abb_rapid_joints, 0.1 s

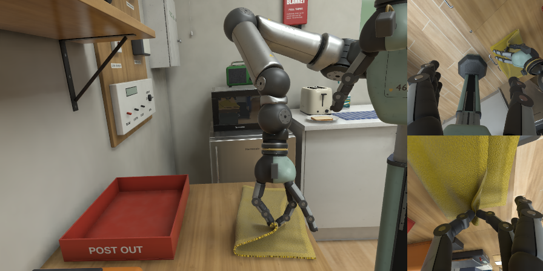R joints -59 141 39 119 -40 -3 39, 520 -198 68, 23 15 -96, -53 85 1, 1, tips 0 -10 145, 23 80 145, 0 9 146, -23 80 145. L joints 140 4 -114 92 -69 49 -95, 485 -16 336, 0 0 -100, 0 -100 0, 126, tips 0 76 145, 23 -74 147, 0 -74 147, -23 -74 147. Torso joints 773. Camera 970 87 414, -64 -73 -26, -74 67 -7
T_ROB_R: MoveAbsJ [-59.0,140.8,38.9,118.5,-40.3,-2.7,39.2], vmax, fine, tool0;
T_ROB_R: g_MoveTo 1.1;
T_ROB_R: Set_thumb [0.0,-9.9,144.8];
T_ROB_R: Set_index [23.0,79.6,144.8];
T_ROB_R: Set_middle [0.0,8.9,146.2];
T_ROB_R: Set_ring [-23.0,79.6,144.8];
T_ROB_L: MoveAbsJ [139.6,4.4,-114.4,91.6,-69.1,48.7,-94.5], vmax, fine, tool0;
T_ROB_L: g_MoveTo 126.1;
T_ROB_L: Set_thumb [0.0,75.7,144.9];
T_ROB_L: Set_index [23.0,-74.0,146.6];
T_ROB_L: Set_middle [0.0,-74.0,146.6];
T_ROB_L: Set_ring [-23.0,-74.0,146.6];
Set_torso [773.0];

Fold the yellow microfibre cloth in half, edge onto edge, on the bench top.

T_ROB_R: MoveAbsJ [-62.1,140.8,39.7,119.8,-36.6,-6.4,33.0], vmax, fine, tool0;
T_ROB_R: g_MoveTo 0.0;
T_ROB_R: Set_thumb [0.0,20.1,125.6];
T_ROB_R: Set_index [23.0,79.3,144.9];
T_ROB_R: Set_middle [0.0,-35.5,112.9];
T_ROB_R: Set_ring [-23.0,79.3,144.9];
T_ROB_L: MoveAbsJ [139.6,4.4,-114.3,91.7,-69.1,48.7,-94.5], vmax, fine, tool0;
